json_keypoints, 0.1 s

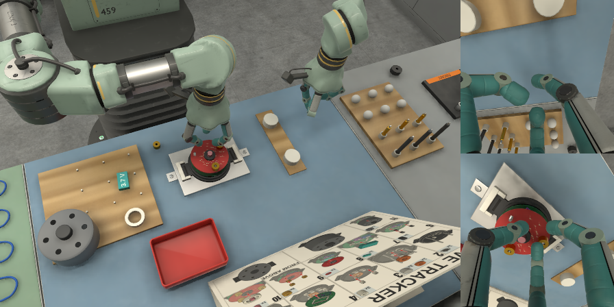R 457 76 79, 0 0 -100, -20 98 0, 27, tips 0 -21 147, 19 11 146, -19 11 147. L 458 358 79, 0 0 -100, -94 -34 -1, 9, tips 0 0 147, 16 -10 108, -16 -10 109. Base. Camera 845 -93 721, -44 27 -86, 40 91 8
{"right": {"points": [457.7, 76.3, 198.7, 461.7, 53.0, 78.7, 452.4, 98.9, 78.6], "thumb": [0.0, -20.9, 146.8], "index": [18.6, 10.8, 146.5], "middle": [-18.9, 10.8, 146.7]}, "left": {"points": [458.0, 357.5, 198.8, 444.6, 353.0, 78.7, 472.3, 363.2, 78.9], "thumb": [0.0, -0.2, 146.8], "index": [16.4, -9.7, 108.4], "middle": [-16.3, -9.6, 108.5]}, "base": [0.0, 0.0, 0.000]}

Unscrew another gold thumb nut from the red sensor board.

{"right": {"points": [470.8, 100.2, 199.4, 464.8, 77.5, 79.5, 477.5, 122.4, 79.4], "index": [18.1, 10.5, 146.6], "middle": [-18.6, 10.6, 146.6]}, "left": {"points": [458.1, 357.8, 199.3, 444.7, 353.3, 79.3, 472.5, 363.5, 79.4], "thumb": [0.0, -0.6, 146.8], "index": [16.5, -9.8, 108.7], "middle": [-16.5, -9.8, 109.3]}, "base": [0.1, -0.1, 0.000]}
